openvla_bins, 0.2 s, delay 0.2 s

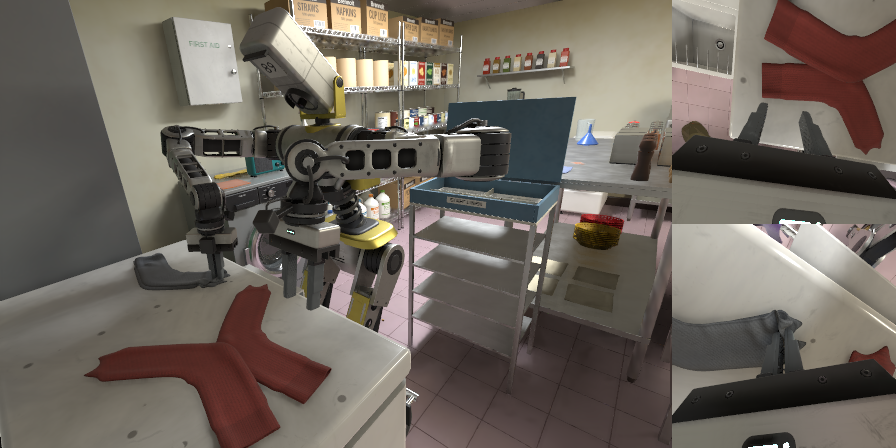R -307 130 869, 1 94 34, 100 -1 -1, 4. L -55 112 528, -5 97 22, -73 -19 66, 45. Base. Camera 1266, -6 -94 -34

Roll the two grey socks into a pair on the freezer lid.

126 123 126 129 134 111 14 128 128 128 128 128 128 105 128 128 128
